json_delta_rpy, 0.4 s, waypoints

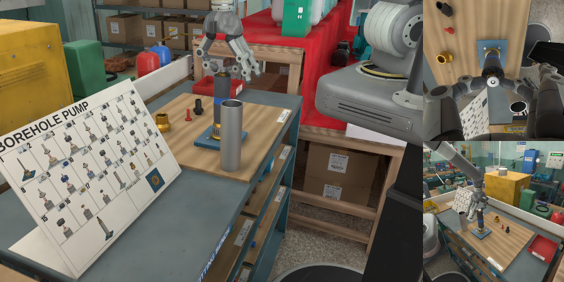R 479 146 252, -2 -1 -100, -94 -33 2, 26, tips 0 -28 158, 30 101 174, 0 22 160, -30 95 176. Base. Camera -238 860 546, 65 -60 -47, -68 -73 0

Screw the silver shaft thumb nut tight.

{"arm": {"position": {"x": 1.3, "y": -2.3, "z": -0.4}, "rotation": {"roll": -0.2, "pitch": 0.5, "yaw": 43.2}, "grip": 0.25, "thumb": {"thumb_x": 0.0, "thumb_y": -4.0, "thumb_z": 0.0}, "index": {"index_x": 0.0, "index_y": 15.5, "index_z": -10.8}, "middle": {"middle_x": 0.0, "middle_y": 8.2, "middle_z": 0.0}, "ring": {"ring_x": 0.0, "ring_y": 26.8, "ring_z": -16.2}}, "base": {"forward": 0.1, "left": 0.1, "turn_left": 0.0}}
